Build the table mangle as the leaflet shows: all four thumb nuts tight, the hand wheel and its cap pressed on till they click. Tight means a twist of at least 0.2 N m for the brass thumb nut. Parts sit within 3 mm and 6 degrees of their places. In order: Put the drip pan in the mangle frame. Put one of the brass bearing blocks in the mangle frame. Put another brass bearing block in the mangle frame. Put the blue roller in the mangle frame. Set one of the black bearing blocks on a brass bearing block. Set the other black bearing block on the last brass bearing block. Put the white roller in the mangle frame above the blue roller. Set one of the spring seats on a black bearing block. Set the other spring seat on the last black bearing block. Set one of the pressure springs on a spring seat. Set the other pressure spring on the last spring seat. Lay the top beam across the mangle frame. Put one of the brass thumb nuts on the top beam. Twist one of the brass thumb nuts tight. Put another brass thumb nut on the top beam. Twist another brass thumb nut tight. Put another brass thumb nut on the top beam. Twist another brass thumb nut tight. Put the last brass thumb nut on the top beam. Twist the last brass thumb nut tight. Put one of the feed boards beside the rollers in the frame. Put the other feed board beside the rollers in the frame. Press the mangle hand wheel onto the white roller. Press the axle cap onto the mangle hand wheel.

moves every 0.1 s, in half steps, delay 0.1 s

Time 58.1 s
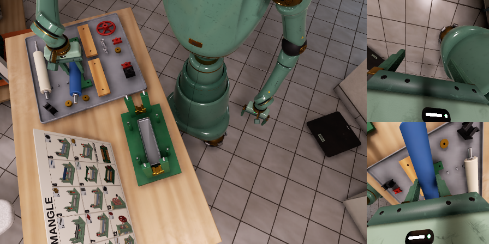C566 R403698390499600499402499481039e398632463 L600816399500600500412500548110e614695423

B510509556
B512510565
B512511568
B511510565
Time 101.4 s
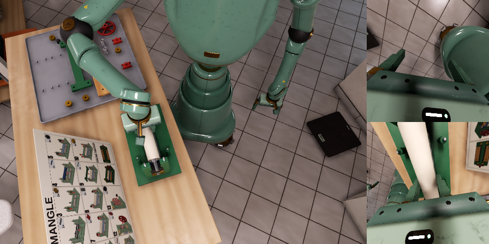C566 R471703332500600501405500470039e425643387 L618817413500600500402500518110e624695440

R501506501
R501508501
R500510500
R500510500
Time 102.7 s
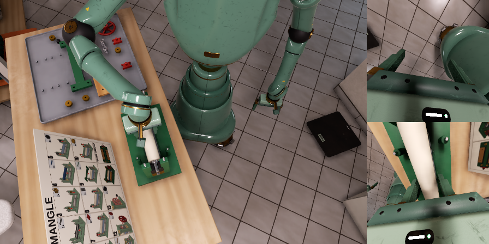C566 R471706332500600500405500470050e426645388 L618817413500600500402500518110e624695440

R499456501
R500442500
R496436504500502500500
R467452523500508500500
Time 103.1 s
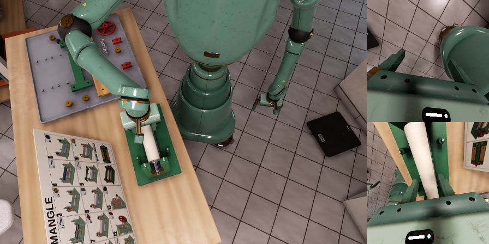C566 R471697332500600500405500470050e424640387 L618817413500600500402500518110e624695440

R435480545501514501472
R412506561501520501500e436502572
R402524568500526500500
R399536571500530500500
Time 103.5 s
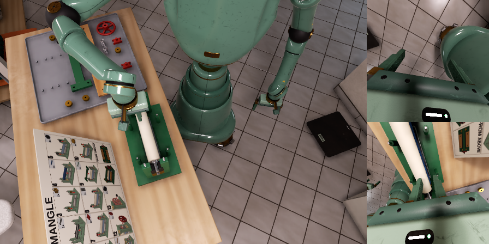C566 R463691338499600500403499477027e415636396 L618817413500600500402500518110e624695440

R400540569500530500500
R405544568500528500500
R408546565500528500500
R421546556500524500500
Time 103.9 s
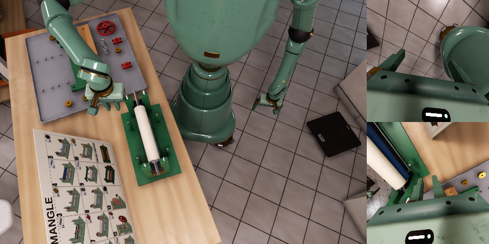C566 R440700355500600499400500500022e404638417 L618817413500600500402500518110e624695440

R434544546501518501500
R455540531501510501500
R473532518500506500500
R488518508500502500500
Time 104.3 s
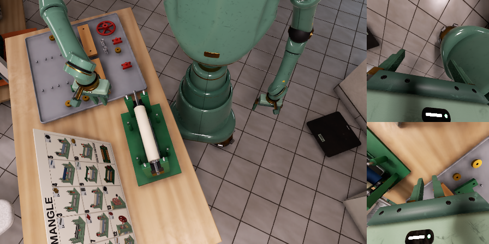C566 R426709365499600500401499513022e400637430 L618816413500600500402500518110e624695440

hold
hold
hold
hold
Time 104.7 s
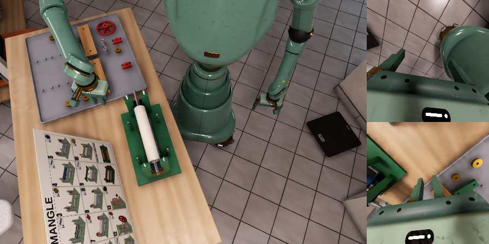C566 R424712366499600500401499514022e400637431 L618817413500600500402500518110e624695440

hold
hold
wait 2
B501501498
B503505492
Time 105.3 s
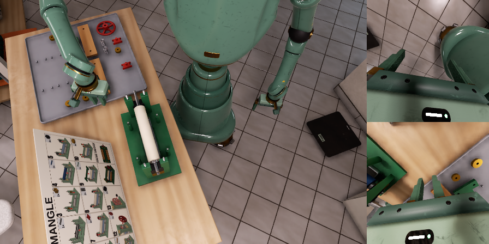C566 R424712366499600500401499514022e400637431 L618816413500600500402500518110e624695440

B505509483
B509514473
B512519463
B515524454
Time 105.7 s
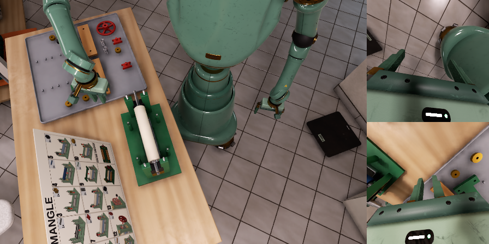C566 R424712368499600500402499519022e402637434 L620816407500600500403500522110e627695434

B518528446
B521532438
B523535432
B525538426
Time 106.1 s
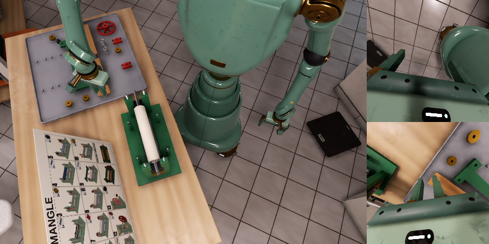C566 R423712378499600500407499536022e412637446 L623816382500600500408500539110e634695411

B527540422
B528541419
B529542416
B530543415
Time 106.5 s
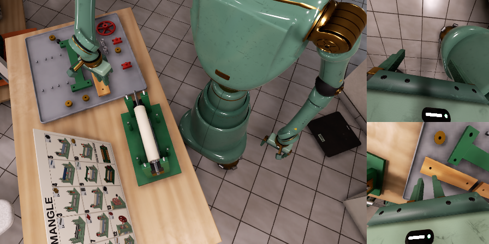C566 R425712392499600500417499556022e429637459 L620817349500600500419500559110e637695377

B530543415
B529543416
B528542419
B526540423
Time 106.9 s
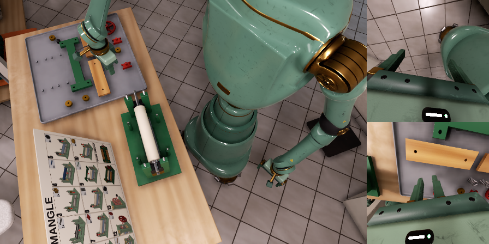C566 R430712404499600500433499574022e450637470 L609817316500600500436500577110e632695338

B525537427
B523534433
B521531440
B518527447
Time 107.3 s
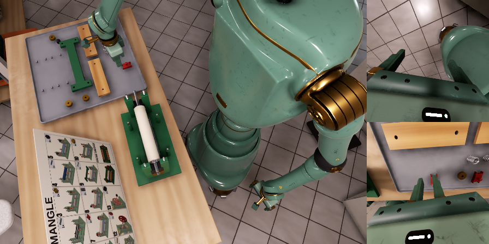C566 R437712414499600500450499586022e471637474 L594817291500600500453500588110e621695307

B515523455
B511519464
B508514474
B505509483
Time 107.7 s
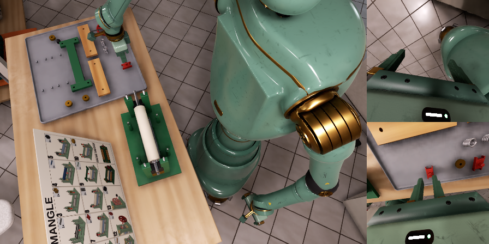C566 R442712419499600500461499592022e484637474 L583817278500600500464500593110e610695289

hold
hold
hold
hold
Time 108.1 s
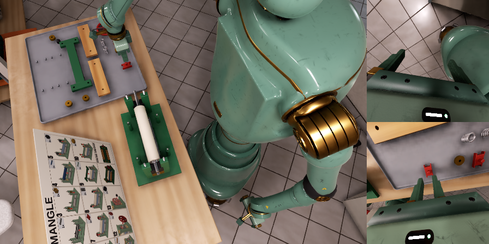C566 R443712420499600500463499593022e487637474 L581816276500600500466500594110e607695285

hold
R497500503
R494506505499502499500
R496524504
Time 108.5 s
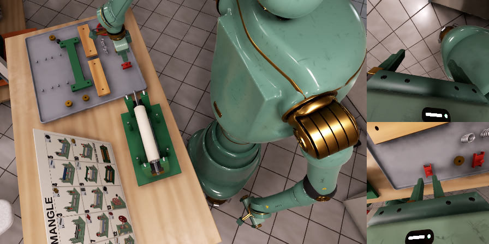C566 R442712421499600500463499593022e487637474 L581817276500600500466500594110e607695285

R499542501
R500546500
R500538500
R500528500
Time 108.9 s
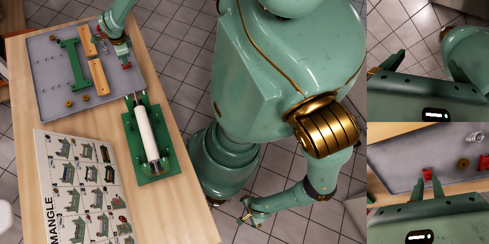C566 R442720421500600500463500593022e486640473 L581817276500600500466500594110e607695285

R500520500
R500510500
hold
hold
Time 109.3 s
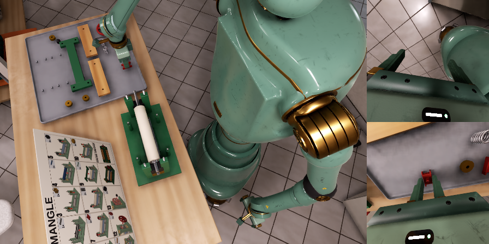C566 R442724421500600500463500593022e485642472 L581816276500600500466500594110e607695285

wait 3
R500500503
hold
R501498501
hold
hold
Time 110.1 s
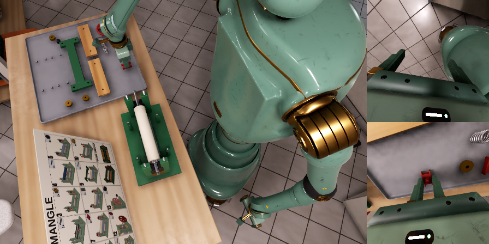C566 R442724421500600500463500593022e486642472 L581816276500600500466500594110e607695285

R500500500500500500493
hold
R500500500500500500493
hold
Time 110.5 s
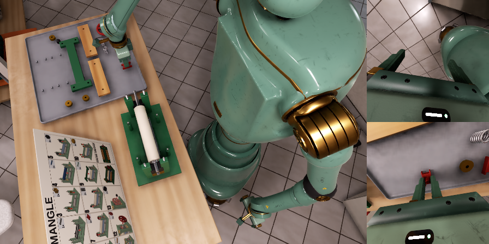C566 R442723421500600500463500593015e486642472 L581816276500600500466500594110e607695285

R500500500500500500496
hold
R501498501
R501492501
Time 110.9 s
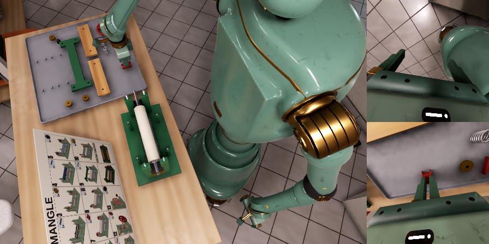C566 R442723421500600500463500593009e486642472 L581817276500600500466500594110e607695285

R500482500500500500497
R500470500
R500462500
R500452500
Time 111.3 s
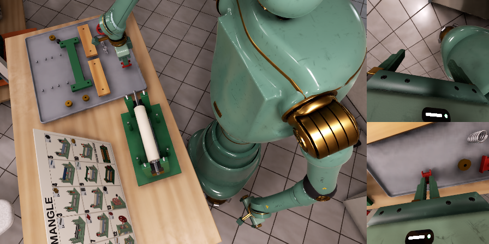C566 R442720421500600500463500593009e486640473 L581817276500600500466500594110e607695285

R500448500
R500464500
hold
hold
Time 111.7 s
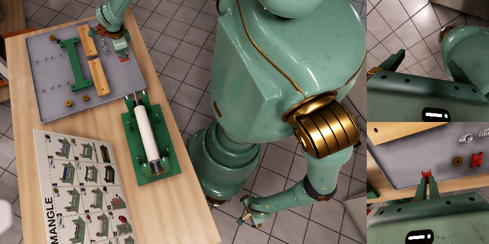C566 R442711421500600500463500593009e487637475 L581816276500600500466500594110e607695285

hold
hold
R503476494
R505452487
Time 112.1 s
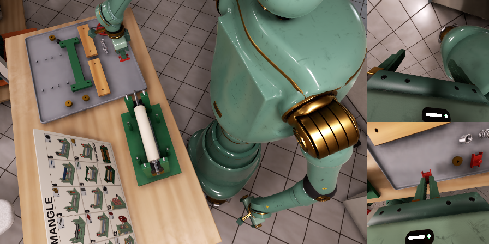C566 R442711421500600500463500593009e487637475 L581816276500600500466500594110e607695285

R511428471
R517418451
R525416430
R531420413501502499500
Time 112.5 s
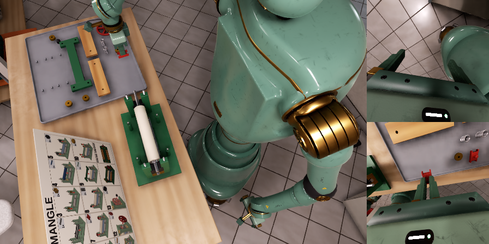C566 R444698416500600500463500593009e486634474 L581816276500600500466500594110e607695285

R535426403
R537434399
R538442395499502499500
R538448392
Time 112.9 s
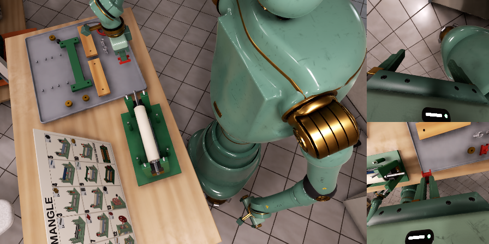C566 R451681394500600500464500593009e475631464 L581817276500600500466500594110e607695285

R540452388501502499500
R540456388501502499500
R540462388500504500500
R543466388
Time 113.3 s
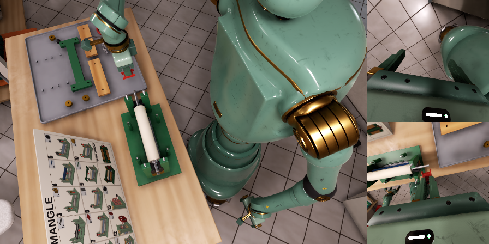C566 R459671370500600501466499594009e463625444 L581817276500600500466500594110e607695285

R543470385499502499500
R541474384499502499500
R542480381e498478381
R543486382497502500500e506490384
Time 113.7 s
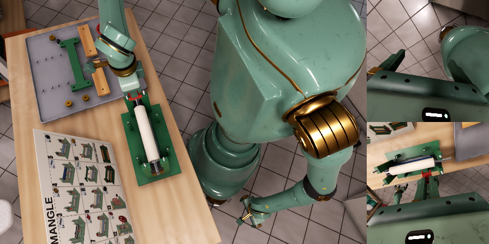C566 R467666346501600501468499595009e458617420 L581817276500600500466500594110e607695285

R543494382497502500500e516494383
R543502382497502500500e524500386
R541516384497502500500e533512386
R538530389497502500500e538524395
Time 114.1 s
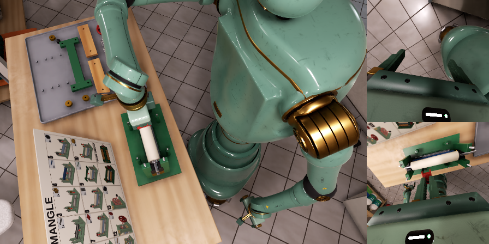C566 R475665321501600501470500595009e461615395 L581817276500600500466500594110e607695285

R532546409e536534416
R523556431e530544439
R512556461
R503546483497500500500
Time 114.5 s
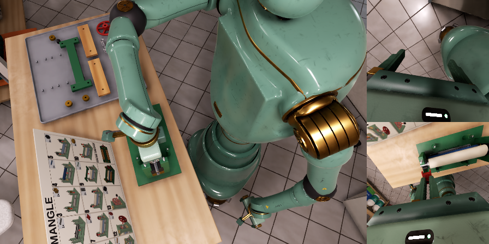C566 R481675304502600501471499596009e468621376 L581817276500600500466500594110e607695285

R499528496
R500510500
hold
hold
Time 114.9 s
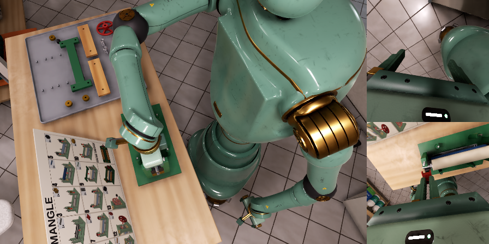C566 R482679303502600500471500596009e469625374 L581817276500600500466500594110e607695285

R497504497
R497508494500502497500
R499518496
R499526499
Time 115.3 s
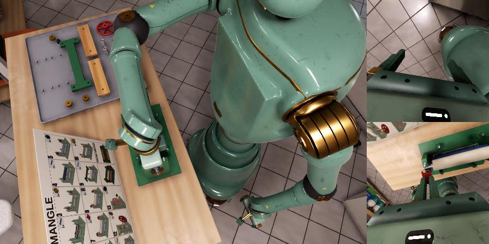C566 R481681302503600500471501596009e469626373 L581817276500600500466500594110e607695285

R500530500
R501526501
R500518500
R500512500
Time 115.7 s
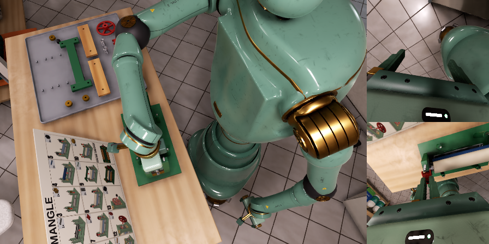C566 R481686302503600500471501596009e470630373 L581817276500600500466500594110e607695285

R500510500
R501508501
R501510501
R500514500
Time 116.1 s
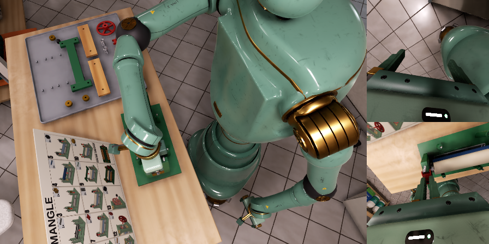C566 R481689302503600500472501596009e470631373 L581817276500600500466500594110e607695285

R500522500
R500530500
R501532501
R501530501
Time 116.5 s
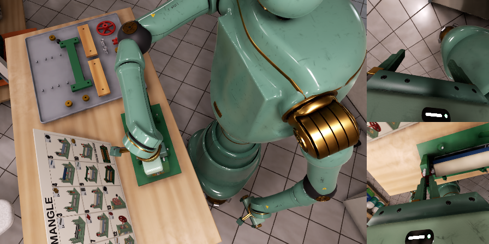C566 R481694302503600500472501596009e470634373 L581817276500600500466500594110e607695285

R501524501
R500518500
hold
hold
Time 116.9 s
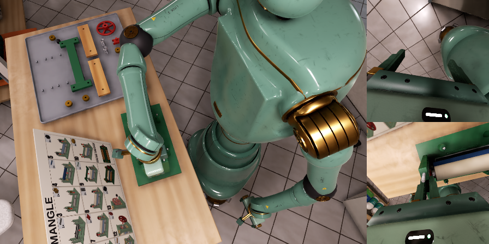C566 R481698302503600500471501596009e471638373 L581816276500600500466500594110e607695285

hold
R500502500500500500509
hold
hold
R501488501
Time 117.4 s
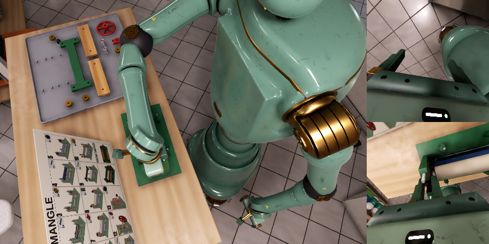C566 R481699302503600500471501596018e471638373 L581817276500600500466500594110e607695285

R501476501
R500462500
R500452500
R500436500
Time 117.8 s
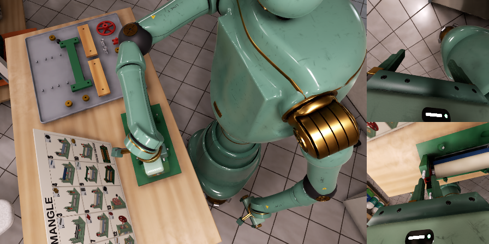C566 R481696302503600500471501596018e470635373 L581817276500600500466500594110e607695285

R497428508e493458501
R486438538e476464533
R474456571500498500504e461472567
R463474601e454482593
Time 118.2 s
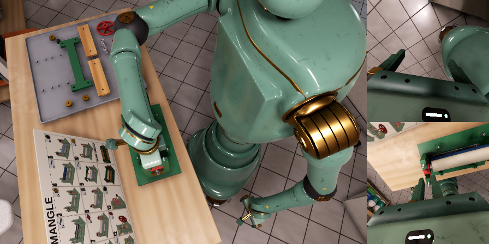C566 R480681304502600500471501596018e468627376 L581817276500600500466500594110e607695285

R457486615e456492611
R456496622e464500616
R457500623503498500500e474504621
R455506625
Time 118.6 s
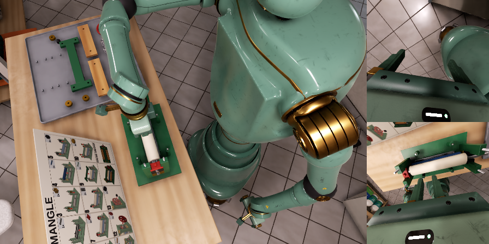C566 R472677327502600499471502596022e459625398 L581816276500600500466500594110e607695285

R455508625503498500500
R456510622501496499500
R456510622e515516621
R457512623e526518621
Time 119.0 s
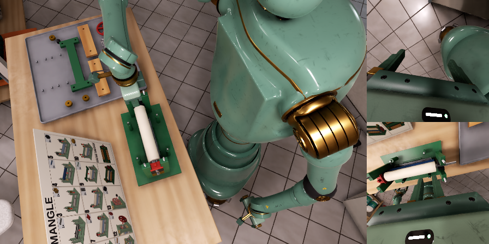C566 R463679352501600499469501595022e458626425 L581817276500600500466500594110e607695285

R457516623503498500500e535516616
R456516622e544514610
R456520622501498501500
R456520622501498501500
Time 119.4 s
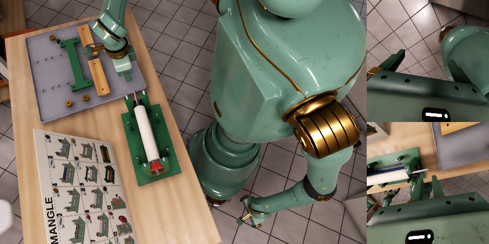C566 R455681377501600500467501594022e466630449 L581817276500600500466500594110e607695285

R457522620
R457522620501498501500
R456524619500496500500
R457526618
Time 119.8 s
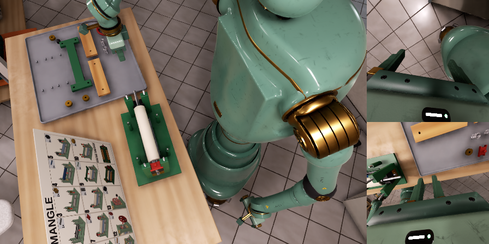C566 R446686403501600500466501594022e478631467 L581817276500600500466500594110e607695285

R459530616501498501500
R457534618
R457536615501498501500
R459542611
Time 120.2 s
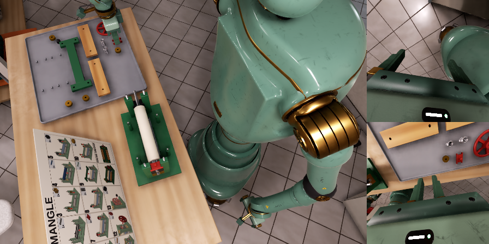C566 R438692427501600500464501593022e489630477 L581816276500600500466500594110e607695285

R460548606
R466556592500498503500
R474558571
R483552543
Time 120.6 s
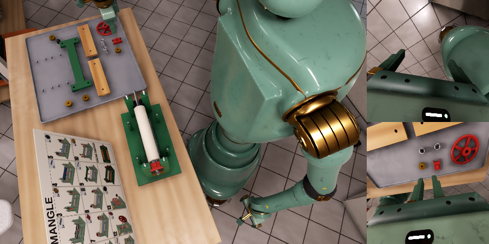C566 R430702450500600500463501593022e493631480 L581816276500600500466500594110e607695285

R491542522
R497526506
hold
hold
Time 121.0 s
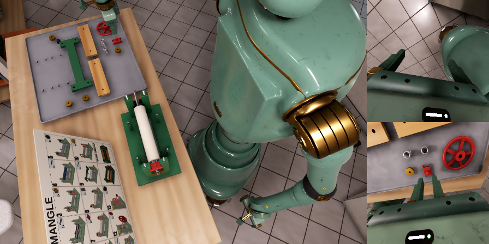C566 R428711456500600500462500593022e493633479 L581816276500600500466500594110e607695285

R500500500
R500502500
R499514499501502499500
R500526497
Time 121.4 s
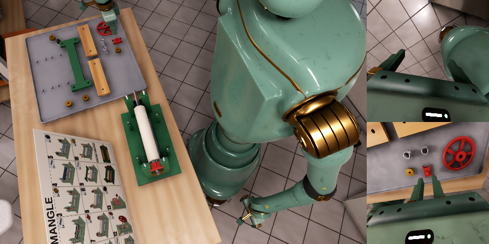C566 R428711456500600500462500593022e493633479 L581816276500600500466500594110e607695285

R500538497
R501540499
R500536500
R501530499
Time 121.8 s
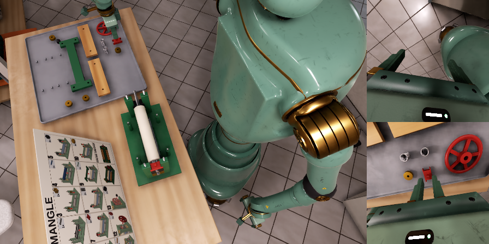C566 R428718456500600500463500593022e491636478 L581817276500600500466500594110e607695285

R500522500
R500514500
R500506500
hold
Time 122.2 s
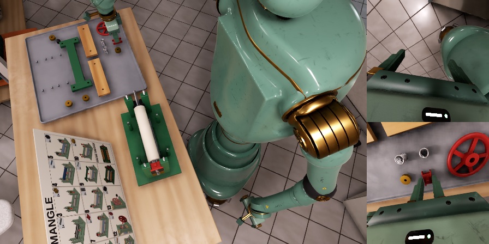C566 R428723456500600500463500593022e490638477 L581816276500600500466500594110e607695285

R500500500
hold
R500500500500500500493
hold
R500498500500500500493
